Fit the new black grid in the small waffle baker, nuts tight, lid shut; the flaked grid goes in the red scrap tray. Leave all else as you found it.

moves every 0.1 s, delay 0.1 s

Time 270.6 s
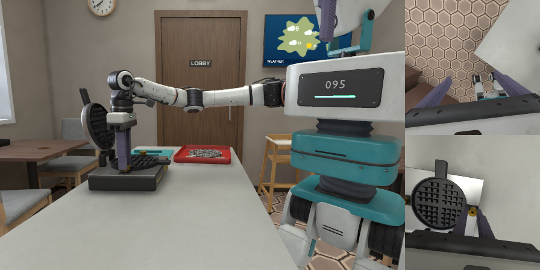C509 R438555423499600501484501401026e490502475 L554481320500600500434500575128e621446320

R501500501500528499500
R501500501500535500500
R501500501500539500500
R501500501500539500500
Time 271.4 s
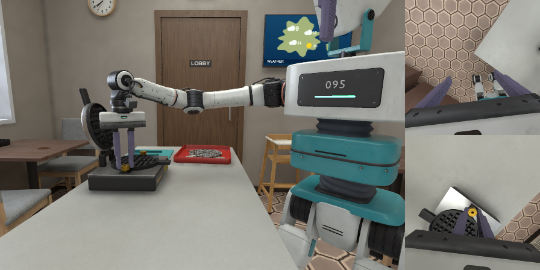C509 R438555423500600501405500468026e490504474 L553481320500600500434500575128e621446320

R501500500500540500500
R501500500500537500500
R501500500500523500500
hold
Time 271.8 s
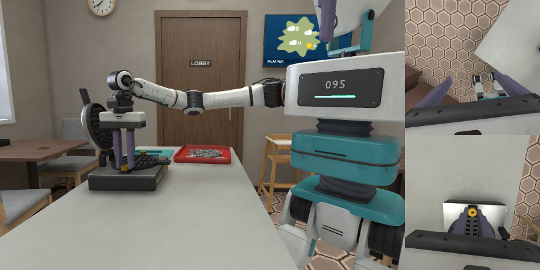C509 R438555423501600500403500523026e490505474 L553481320500600500434500575128e621446320

hold
hold
R500500500500500500514
R500500500500500500512
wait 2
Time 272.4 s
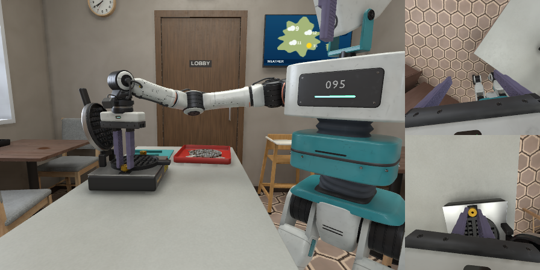C509 R438555423501600500403501526026e490505474 L554481320500600500434500575128e621446320

hold
hold
R500500500500488500500
R500500500500467500500
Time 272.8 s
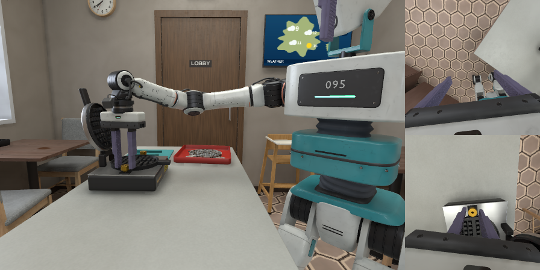C509 R438556423501600500402501519038e490505474 L554481320500600500434500575128e621446320

R500500500500453500500
R500499500500449500500
R499499500500448500500
R499500500500448500500
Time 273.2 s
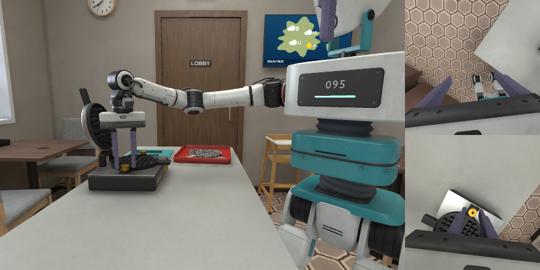C509 R438555423500600501415501447038e490503474 L554481320500600500434500575128e621446320

R500500499500448500500
R500500500500448500500
R500500500499448500500
R500500500499448500500
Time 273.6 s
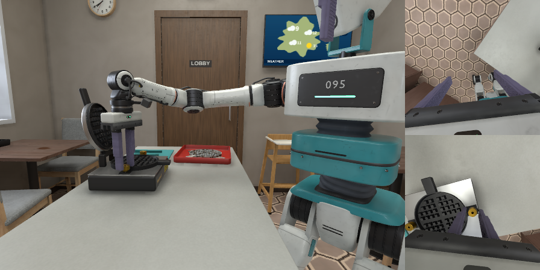C509 R438555423500600501478501403038e490502475 L554481320500600500434500575128e621446320

R500500500500448500500
R500500500500449500500
R500500500500449500500
R500499500500448500500
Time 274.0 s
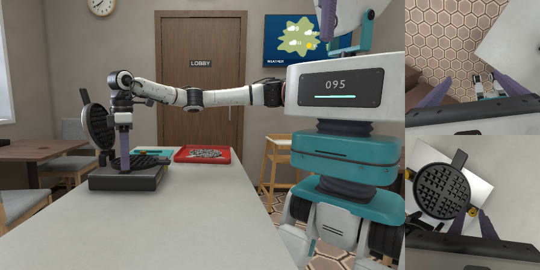C509 R438555423500600500553501415038e490502475 L554481320500600500434500575128e621446320

R500499500500448500500
R500500500500448500500
R500501499500448500500
R500501499500449500500
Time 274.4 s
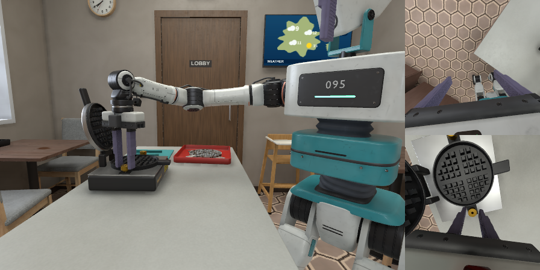C509 R438555423499600500598501478038e490501475 L554481320500600500434500575128e621446320

R500500500500449500500
R500500500500448500500
R500500500500448500500
R500500500500448500500
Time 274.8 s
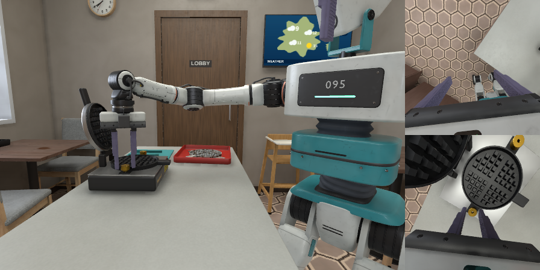C509 R438555423499600500584501554038e490500476 L554481320500600500434500575128e621446320

R501500500500448500500
R501500500500448500500
R500499500500449500500
R499499500500449500500
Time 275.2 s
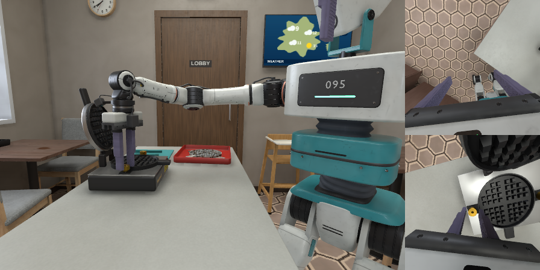C509 R438555423500600499522501598038e490500477 L554481320500600500434500575128e621446320

R500500500501448500500
R500500500501448500500
R500500500500460500500
R500500500500481500500
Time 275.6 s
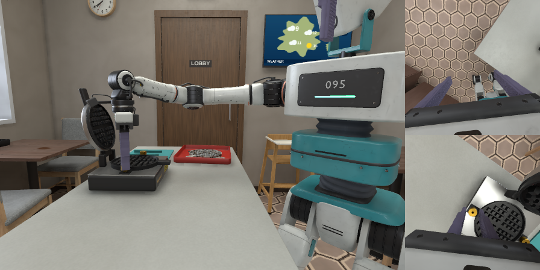C509 R438555423500600499452501588038e490499476 L554481320500600500434500575128e621446320

hold
hold
hold
R500500501
R500500501500500500462
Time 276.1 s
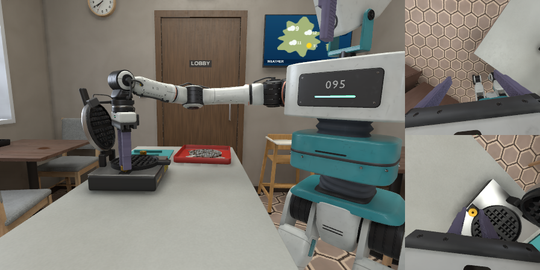C509 R438555423500600500448500586038e490499476 L554481320500600500434500575128e621446320

hold
hold
hold
hold
hold
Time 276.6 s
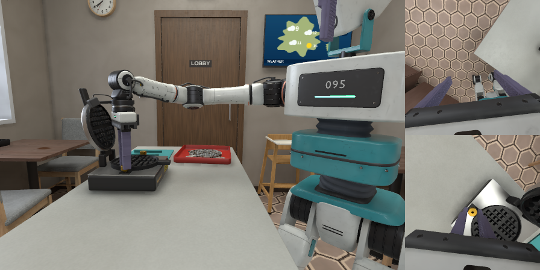C509 R438555423500600500448500586025e490499476 L554481320500600500434500575128e621446320

R500500500500503500500
R500500500500517500500
R500500501500532500500
R500500501500538500500
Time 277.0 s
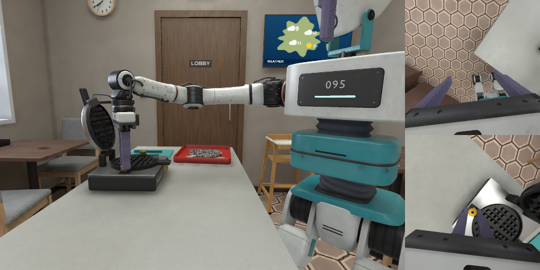C509 R438555423500600500464500593025e490499476 L554481320500600500434500575128e621446320

R500500501500539500500
R500500500500540500500
R500500500500540500500
R500500501500540500500
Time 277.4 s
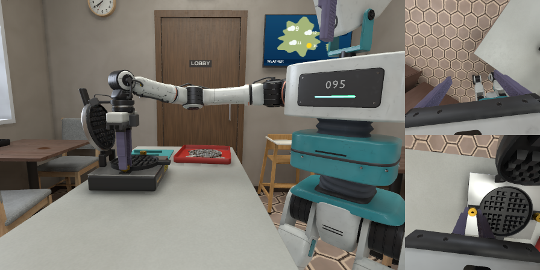C509 R438555423500600500523500597025e490500476 L554481320500600500434500575128e621446320

R500500501500539500500
R500500501500531500500
R500500501500524500500
R500500501500531500500
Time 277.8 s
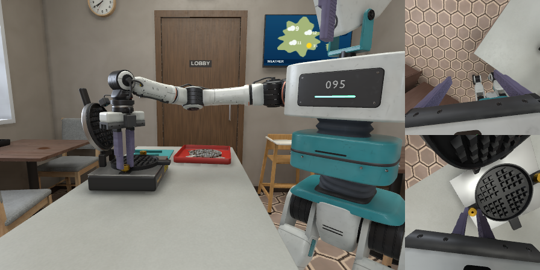C509 R438555423500600500568500573025e490500476 L554481320500600500434500575128e621446320

R500500501500541500500
R500501501500546500500
R501501501500547500500
R501501501500547500500
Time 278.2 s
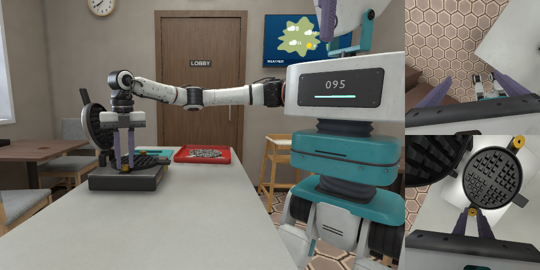C509 R438555423500600500598500520025e490501475 L554481320500600500434500575128e621446320

R501501501500547500500
R501501501500547500500
R501501502500547500500
R501501502500548500500
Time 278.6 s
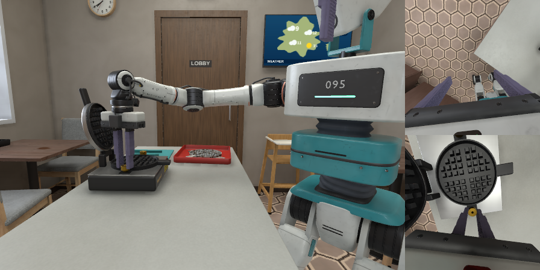C509 R438555423499600500587500451025e490502475 L554481320500600500434500575128e621446320

R501500502500548500500
R501501501500547500500
R501501501500547499500
R501501501500547499500
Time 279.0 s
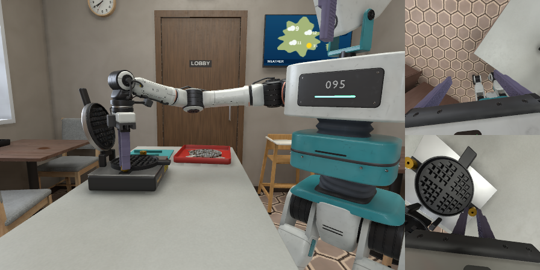C509 R438555423499600500533500406025e490503475 L554481320500600500434500575128e621446320

R501501501500545499500
R501500501500535499500
R501500501500526500500
R501500501500528500500
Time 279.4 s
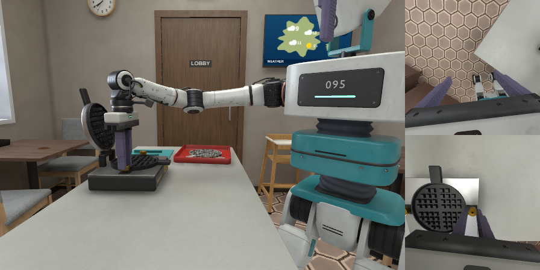C509 R438555423500600500474500403025e490503475 L554481320500600500434500575128e621446320

R501501501500535499500
R501501501500539499500
R501501501500540500500
R501501501500539500500
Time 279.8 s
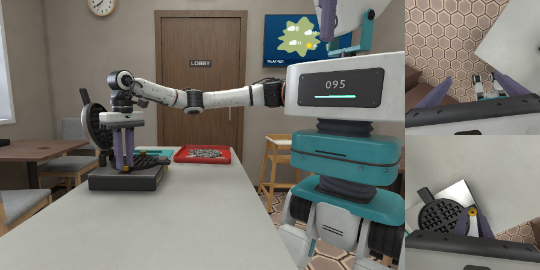C509 R438555423500600500429500430025e490504475 L554481320500600500434500575128e621446320

R501501501500539499500
R501500501500540499500
R501500501500540500500
R501500501500540500500e500499502
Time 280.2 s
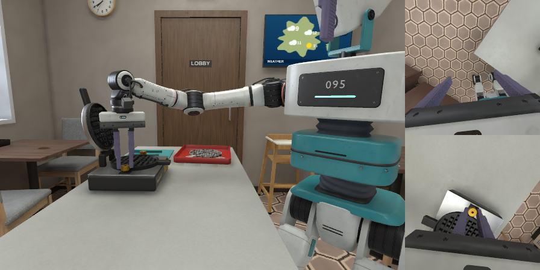C509 R438555423500600500402500483025e490505475 L554481320500600500434500575128e621446320

R501500501500537499500
R501500501500523499500
hold
hold
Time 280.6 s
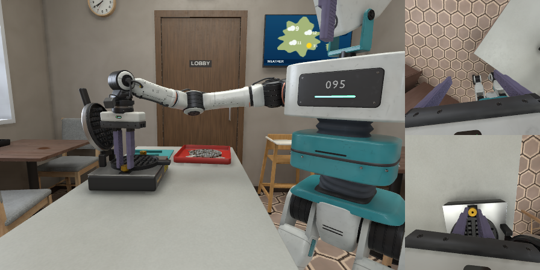C509 R438555423500600500403500526025e490505475 L554481320500600500434500575128e621446320

hold
hold
R501501501500500500514
R501501501500500500513
hold
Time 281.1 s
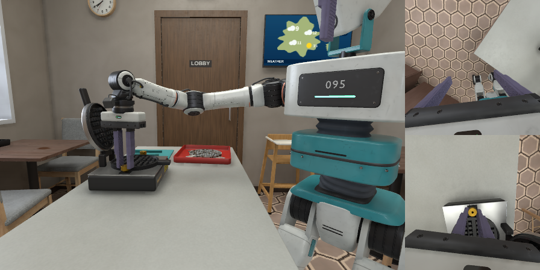C509 R438556423500600500403500526038e490505475 L554481320500600500434500575128e621446320

R500500500
R500499499500496499500
R500499499500478500500
R499500500500458500500
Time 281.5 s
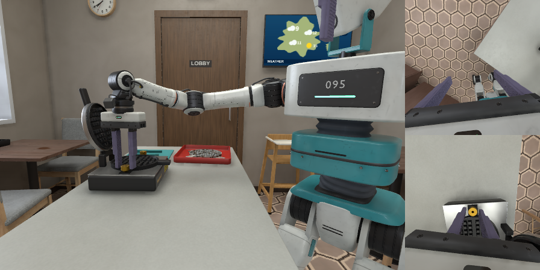C509 R438556423501600500401501512038e490505475 L554481320500600500434500575128e621446320

R499501500500450500500
R500500499500449500500
R500500500500448501500
R500500500500448500500
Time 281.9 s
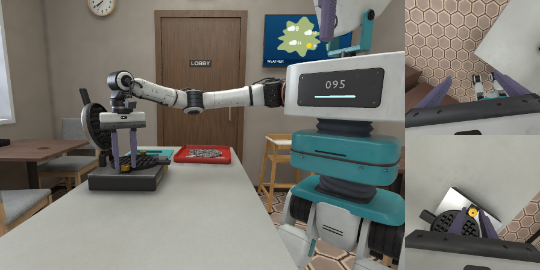C509 R438556423500600501421500439038e490503475 L554481320500600500434500575128e621446320

R500500500500448500500
R500500499500448500500
R500500500500448500500
R500500500500448500500
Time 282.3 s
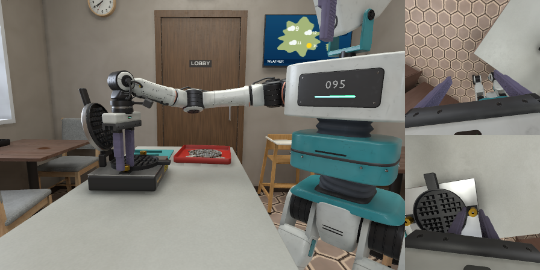C509 R438556423500600501487501401038e490502475 L554481320500600500434500575128e621446320

R499500501500449500500
R500500500500449500500
R500500500500448500500
R500500500500448500500
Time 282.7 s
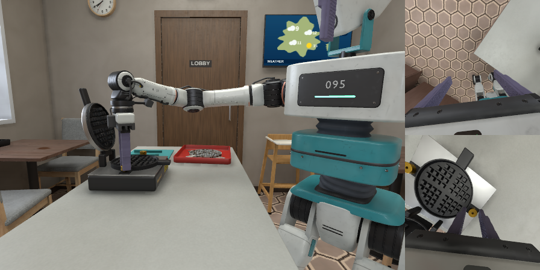C509 R438556423499600501561501421038e490502475 L554481320500600500434500575128e621446320

R500500500499448500500
R500500500499448500500
R500500500500448500500
R500500500501449500500
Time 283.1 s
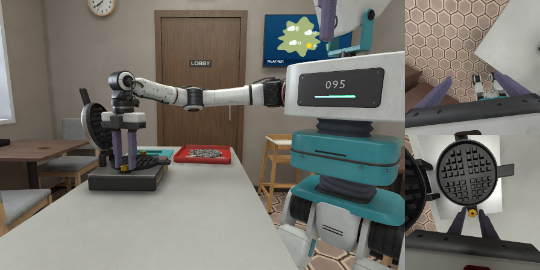C509 R438556424499600500599501488038e490501476 L554481320500600500434500575128e621446320

R500500500500449500500
R499500499500448500500
R499500500500448500500
R501500499500448500500
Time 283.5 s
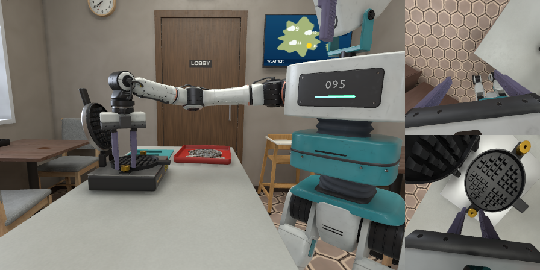C509 R438556423500600499579501562038e490500476 L554481320500600500434500575128e621446320

R501500500500448500500
R500500500500448500500
R500499500500449500500
R500499500501449500500
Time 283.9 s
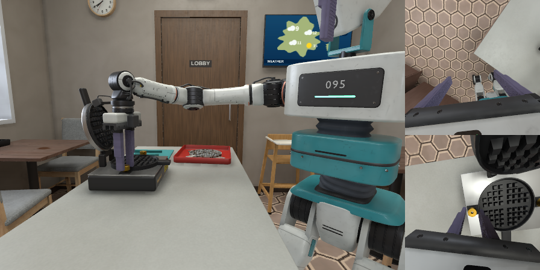C509 R438556423500600499512501599038e490500477 L554481320500600500434500575128e621446320

R500500500501448500500
R500501500500452500500
R500500501500470500500
hold
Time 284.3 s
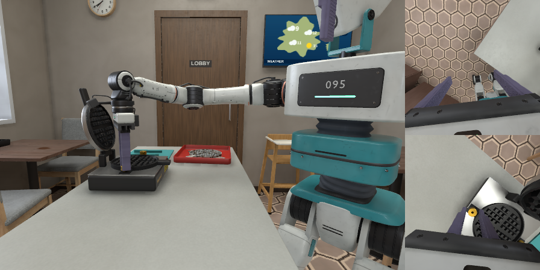C509 R438556423500600500449501586038e490499476 L554481320500600500434500575128e621446320

hold
R500501500500500500500
hold
R500500500
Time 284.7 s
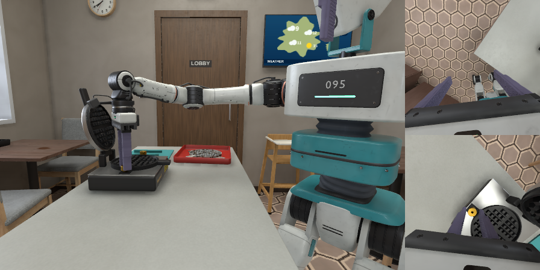C509 R438556423500600500448500585038e490499476 L554481320500600500434500575128e621446320

R500500500500500500462
hold
hold
hold
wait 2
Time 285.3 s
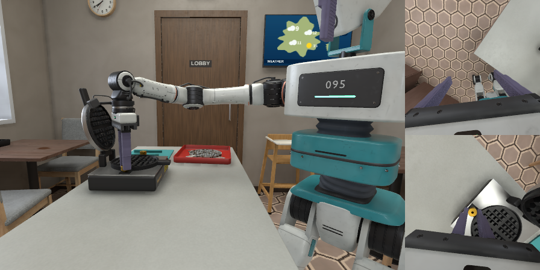C509 R438556423501600500448501585026e490499476 L554481320500600500434500575128e621446320

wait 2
R500500500500517500500
R500500500500533500500
R500500500500538500500
R500500501500538500500
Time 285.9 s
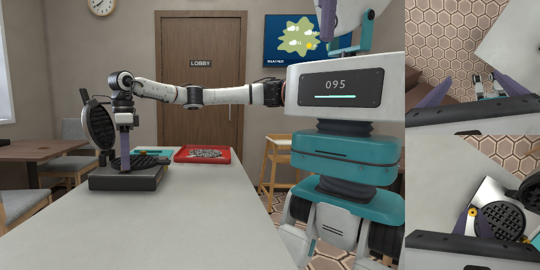C509 R438556423500600499477501597026e490500476 L554481320500600500434500575128e621446320

R499500501500538500500
R499500501500538500500
R499500501500538500500
R499500501500538500500
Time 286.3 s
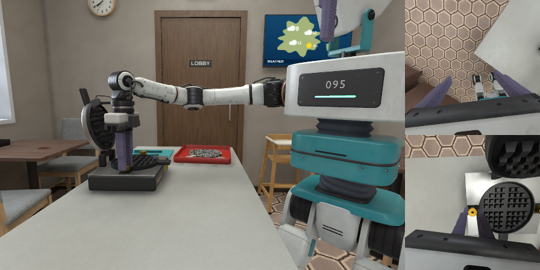C509 R438556423500600499534501594026e490500476 L554481320500600500434500575128e621446320

R499500501500538500500
R499500501500539500500
R499500502500539500500
R499499502500536500500
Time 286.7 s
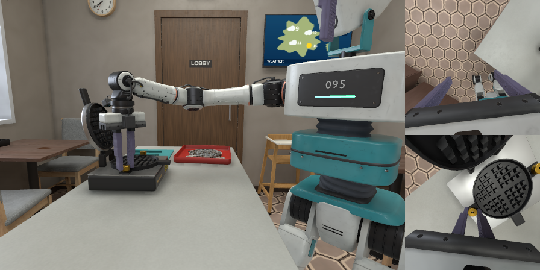C509 R438556423500600499580501559026e490501476 L554481320500600500434500575128e621446320

R500499502500522500500
hold
R500499502500501500500
hold
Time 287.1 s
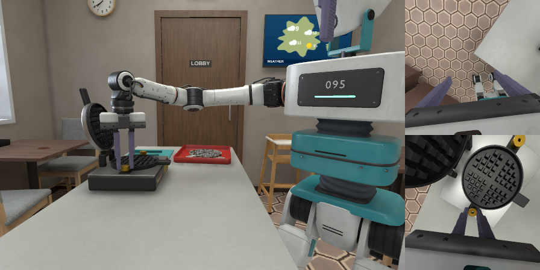C509 R438556423500600499593501536026e490501476 L553481320500600500434500575128e621446320

R500499502500502500500
R500499502500512500500
R500499502500523500500
R500499502500529500500
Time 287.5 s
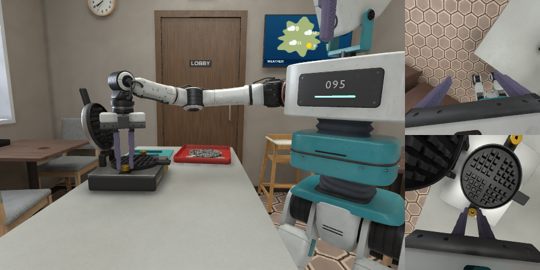C509 R438556423500600499597501524026e490501476 L553481320500600500434500575128e621446320

R500499502500528500500
R500499502501517500500
R501499502501506500500
hold
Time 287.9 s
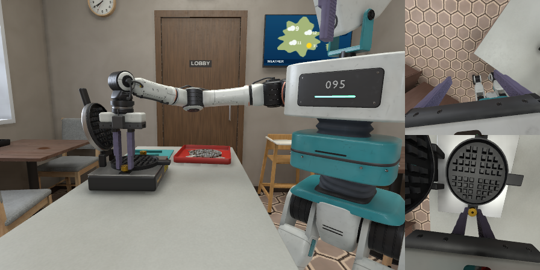C509 R438556423499600499600501492026e490501476 L554481320500600500434500575128e621446320

hold
R501499502500512500500
R500500502500525500500
R501500502500529500500
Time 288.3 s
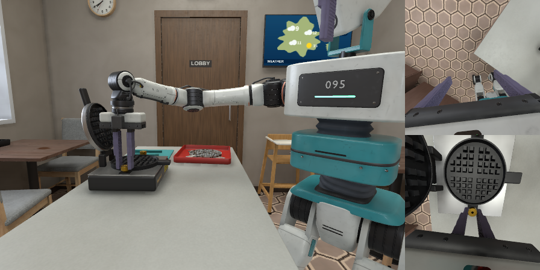C509 R438556423499600499598501478026e490502476 L553481320500600500434500575128e621446320

R501500502501527500500
R501500502501517499500
hold
R501500502500501500500
